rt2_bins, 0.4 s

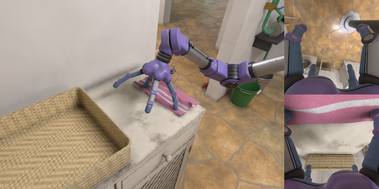R 669 -401 1046, 40 23 -88, 19 92 33, 195, tips 0 -137 159, 138 1 162, 0 138 162, -137 0 162. L 329 363 1309, 0 0 -100, 0 -100 0, 195, tips 0 110 179, 110 0 179, 0 -110 179, -110 0 179. Camera 851 246 1632, -19 -74 -64, -98 22 4

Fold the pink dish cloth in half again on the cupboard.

0 93 102 124 123 136 125 0 128 128 128 129 127 127 128 128 128 128 128 128 128 128 128 128 128 128 0 128 128 128 128 128 128 128 128 128 128 128 128
